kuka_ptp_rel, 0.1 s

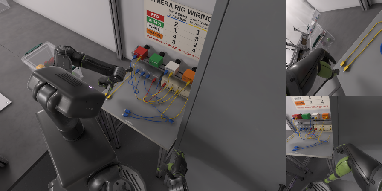R joints 56 81 -94 137 -145 20 -99, 312 -144 135, -14 61 -78, 98 22 0, 96, tips 15 -12 123, 21 106 124, 4 106 125, -13 107 122, -28 104 102. L joints 46 74 -70 121 58 -114 145, 274 417 90, -22 -5 -98, 22 -98 0, 9, tips 15 -29 125, 15 -64 126, 6 -44 74, -10 -40 66, -21 -39 60. Torso joints 474. Base. Camera 61 -356 1085, 30 50 -81, 85 -53 -1

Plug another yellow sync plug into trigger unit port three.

L: PTP_REL {A1 -1.10, A2 -0.98, A3 -0.20, A4 -1.82, A5 0.17, A6 0.93, A7 1.93}
L: GRIP(9.9)
